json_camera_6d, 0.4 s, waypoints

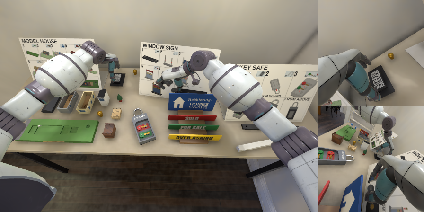R 50 -88 792, -8 56 83, -94 -31 12, 18, tips 24 31 133, 25 85 135, 9 54 93. L -282 -213 922, 0 58 81, -3 81 -58, 104, tips 21 3 154, 30 -123 155, 6 -120 154. Base. Head 14 54. Camera 692, 0 -58 -81
{"right": {"position": [0.050, -0.088, 0.792], "rotation": [-0.326, 0.769, -0.550, -0.942, -0.315, 0.118], "gripper": 0.018, "thumb": [0.024, 0.031, 0.133], "index": [0.025, 0.085, 0.135], "middle": [0.009, 0.054, 0.093]}, "left": {"position": [-0.282, -0.213, 0.922], "rotation": [1.000, 0.020, -0.015, -0.025, 0.812, -0.583], "gripper": 0.104, "thumb": [0.021, 0.003, 0.154], "index": [0.030, -0.123, 0.155], "middle": [0.006, -0.120, 0.154]}, "base": [0.000, 0.000, 0.000], "head": [0.249, 0.947]}

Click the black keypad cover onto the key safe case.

{"right": {"position": [0.051, -0.088, 0.792], "rotation": [-0.326, 0.768, -0.551, -0.942, -0.315, 0.118], "gripper": 0.019, "thumb": [0.024, 0.031, 0.133], "index": [0.025, 0.086, 0.135], "middle": [0.009, 0.054, 0.093]}, "left": {"position": [-0.273, -0.193, 0.951], "rotation": [1.000, 0.017, -0.013, -0.021, 0.811, -0.584], "gripper": 0.104, "thumb": [0.021, 0.004, 0.154], "index": [0.030, -0.121, 0.155], "middle": [0.006, -0.121, 0.154]}, "base": [0.000, 0.000, 0.000], "head": [0.249, 0.946]}
